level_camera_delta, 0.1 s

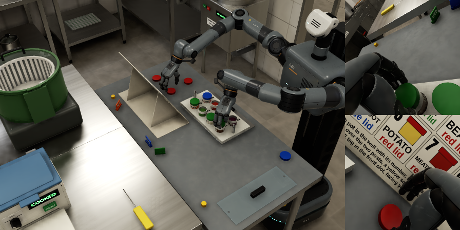R -48 1301 1625, 0 100 0, -76 0 -65, 66, tips 16 6 124, 27 88 125, 6 88 125, -13 40 67. L 193 1267 1300, 0 100 0, 44 0 90, 44, tips 16 -15 124, 26 -76 124, 6 -76 124, -14 -43 57. Base. Camera 1349, -2 68 73, 100 3 0

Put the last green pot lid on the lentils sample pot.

R500500500500500500501t500500500i500500500m500500500r500500500 L500504499500500500485t501491499i500506499m500505499r500500500 B500500500
